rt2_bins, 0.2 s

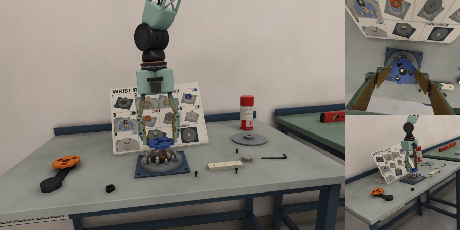R 546 -491 109, 0 0 -100, -100 0 0, 96. Base. Camera 548 222 367, -7 -97 -25, -99 9 -6

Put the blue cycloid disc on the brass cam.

0 128 128 126 128 128 128 130 128 128 128
